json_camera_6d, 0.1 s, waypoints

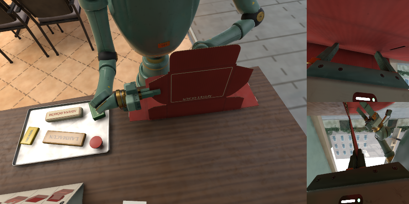R 14 -43 617, 97 -21 10, -22 -71 67, 2. L 236 -30 772, 10 98 18, 99 -11 0, 110. Base. Camera 1482, -5 -50 -86
{"right": {"position": [0.014, -0.043, 0.617], "rotation": [0.072, 0.669, 0.739, -0.219, -0.713, 0.666], "gripper": 0.002}, "left": {"position": [0.236, -0.030, 0.772], "rotation": [-0.023, -0.179, 0.984, 0.994, -0.105, 0.004], "gripper": 0.110}, "base": [0.000, 0.000, 0.000]}

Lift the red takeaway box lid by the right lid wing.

{"right": {"position": [0.016, -0.052, 0.633], "rotation": [0.077, 0.693, 0.717, -0.273, -0.677, 0.683], "gripper": 0.000}, "left": {"position": [0.238, -0.027, 0.782], "rotation": [-0.024, -0.201, 0.979, 0.994, -0.107, 0.002], "gripper": 0.110}, "base": [0.000, 0.000, 0.000]}
